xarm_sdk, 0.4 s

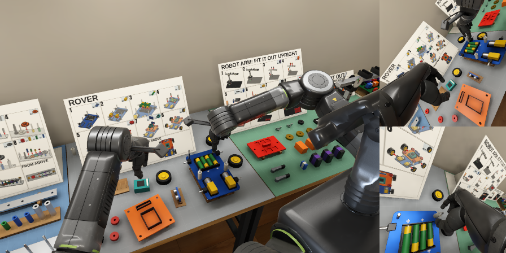R 518 18 87, 0 0 -100, 80 -60 0, 17, tips 15 24 124, 15 69 126, 6 44 74, -10 40 66, -22 40 59. L 444 317 192, 0 0 -100, -80 60 0, 16, tips 15 -25 124, 15 -69 126, 6 -44 74, -10 -40 66, -21 -39 60. Base. Camera -50 439 758, 67 -37 -64, -48 -88 0
right.set_servo_cartesian([518.3, 18.3, 86.5, 179.9, 0.0, 53.5])
right.set_gripper_position(153)
right.move_thumb(15.4, 24.2, 124.1)
right.move_index(15.4, 69.3, 125.7)
right.move_middle(6.5, 43.6, 73.6)
right.move_ring(-9.9, 40.1, 65.7)
right.move_little(-21.7, 39.6, 59.3)
left.set_servo_cartesian([444.0, 316.7, 192.3, -179.9, -0.1, -126.9])
left.set_gripper_position(142)
left.move_thumb(14.9, -25.1, 124.3)
left.move_index(15.2, -68.7, 125.6)
left.move_middle(6.4, -43.6, 73.8)
left.move_ring(-9.9, -39.8, 65.9)
left.move_little(-21.3, -38.7, 59.6)
base.move(0.0, 0.0, 0.0)

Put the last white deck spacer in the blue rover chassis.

right.set_servo_cartesian([516.5, 17.2, 118.5, 179.9, 0.0, 53.5])
right.set_gripper_position(159)
right.move_thumb(15.8, 23.8, 124.7)
right.move_index(15.3, 68.4, 125.4)
right.move_middle(6.5, 43.7, 73.8)
right.move_ring(-9.9, 40.1, 65.8)
right.move_little(-21.0, 39.2, 60.0)
left.set_servo_cartesian([444.1, 316.7, 192.2, -179.9, -0.1, -126.9])
left.set_gripper_position(143)
left.move_thumb(14.9, -24.6, 124.1)
left.move_index(15.2, -68.3, 125.3)
left.move_middle(6.2, -43.7, 73.7)
left.move_ring(-9.9, -39.8, 65.8)
left.move_little(-21.0, -39.2, 59.3)
